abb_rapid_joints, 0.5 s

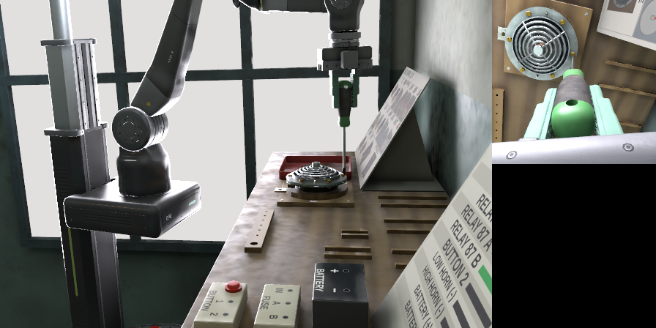R joints -2 35 59 0 85 -118, 629 -42 222, 1 0 -100, 87 50 1, 31. Torso joints 424. Base. Camera 893 -1253 378, -38 90 -23, 92 38 -4
MoveAbsJ [-2.3,35.5,59.0,-0.1,85.1,-117.5], vmax, fine, tool0;
g_MoveTo 31.4;
Set_torso [423.9];
Set_base [0.0,0.0,0.0];

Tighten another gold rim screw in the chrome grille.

MoveAbsJ [-2.4,35.1,59.9,-0.2,85.0,-54.9], vmax, fine, tool0;
g_MoveTo 21.5;
Set_base [0.0,-0.1,0.0];
